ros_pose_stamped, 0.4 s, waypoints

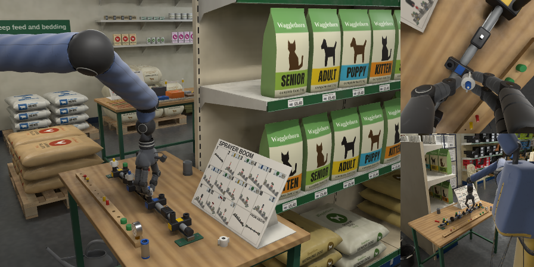R 338 -783 956, 0 0 -100, -97 23 0, 18, tips 0 -22 176, 15 19 177, -15 19 178. Base. Camera -946 -1317 1584, 93 23 -28, 24 -97 -1
pose: {position: {x: 0.3378, y: -0.7826, z: 0.9558}, orientation: {x: -0.619, y: 0.785, z: 0.002, w: 0.001}}
gripper: {position: 0.0184}
thumb: {thumb_x: 0.0000, thumb_y: -0.0219, thumb_z: 0.1760}
index: {index_x: 0.0152, index_y: 0.0193, index_z: 0.1773}
middle: {middle_x: -0.0152, middle_y: 0.0189, middle_z: 0.1778}
base: {forward: 0.0000, left: 0.0000, turn_left: 0.000}

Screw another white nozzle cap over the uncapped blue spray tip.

pose: {position: {x: 0.3377, y: -0.7828, z: 0.9546}, orientation: {x: -0.481, y: 0.877, z: 0.001, w: -0.001}}
gripper: {position: 0.0022}
thumb: {thumb_x: 0.0000, thumb_y: 0.0012, thumb_z: 0.1659}
index: {index_x: 0.0152, index_y: 0.0018, index_z: 0.1713}
middle: {middle_x: -0.0152, middle_y: -0.0001, middle_z: 0.1698}
